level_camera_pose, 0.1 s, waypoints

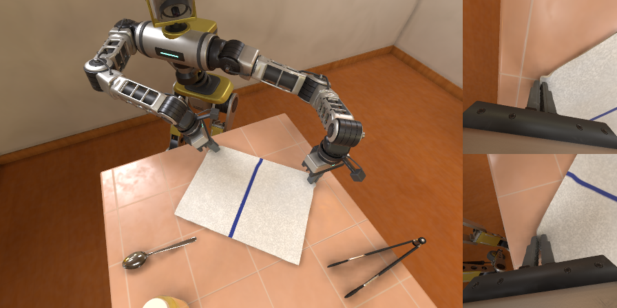R -64 611 464, 48 88 7, 31 -10 -95, 7. L 240 613 340, -8 100 -3, -92 -9 -39, 4. Camera 628, -1 81 58, 100 2 0
R484653366548588507531490405007 L560653335492600497408491461004

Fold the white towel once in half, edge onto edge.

R484653366547588507531491405007 L560654335492600496408491461006
